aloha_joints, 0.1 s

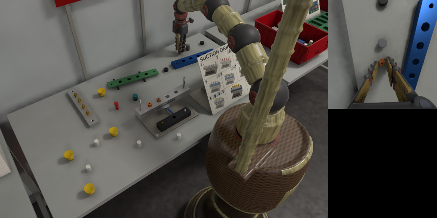R joints 25 64 11 43 0 61 -107, 775 -342 38, 0 0 -100, -99 13 0, 27. Torso joints 284. Base. Camera -210 732 1018, 50 -47 -72, -69 -72 -1
[0.431, 1.117, 0.195, 0.754, -0.001, 1.065, -1.871, 0.21, 0.284, 0.000, 0.000, 0.000]

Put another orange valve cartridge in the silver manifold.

[0.431, 1.115, 0.196, 0.756, 0.000, 1.065, -1.871, 0.08, 0.284, 0.000, 0.000, 0.000]
